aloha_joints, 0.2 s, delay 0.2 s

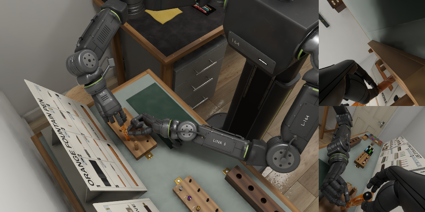R joints 90 33 -94 65 129 -69 -60, 581 -114 173, -11 6 -99, 7 100 5, 26, tips 12 20 105, 20 59 106, 5 59 105, -9 33 56, -18 33 50. L joints 37 19 -68 90 -17 -11 -27, 556 -102 69, 96 -25 -15, 26 97 0, 0, tips 13 -35 103, 14 -47 105, 5 -37 58, -8 -34 52, -18 -34 47. Torso joints 746. Base. Camera 791 344 917, -37 -45 -81, -78 63 0
[0.644, 0.326, -1.187, 1.573, -0.292, -0.194, -0.469, 0.00, 0.013, -0.035, 0.103, 0.014, -0.047, 0.105, 0.005, -0.037, 0.058, -0.008, -0.034, 0.052, -0.018, -0.034, 0.047, 1.563, 0.572, -1.640, 1.139, 2.251, -1.200, -1.052, 0.32, 0.012, 0.020, 0.105, 0.020, 0.059, 0.106, 0.005, 0.059, 0.105, -0.009, 0.033, 0.056, -0.018, 0.033, 0.050, 0.746, 0.000, 0.000, 0.000]

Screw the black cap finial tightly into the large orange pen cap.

[0.650, 0.320, -1.186, 1.557, -0.290, -0.187, -0.468, 0.00, 0.014, -0.039, 0.102, 0.014, -0.041, 0.103, 0.005, -0.037, 0.058, -0.008, -0.034, 0.052, -0.018, -0.034, 0.047, 1.564, 0.578, -1.642, 1.149, 2.247, -1.188, -1.033, 0.13, 0.013, 0.027, 0.105, 0.020, 0.051, 0.106, 0.005, 0.051, 0.106, -0.009, 0.033, 0.056, -0.018, 0.033, 0.049, 0.746, 0.000, 0.000, 0.000]
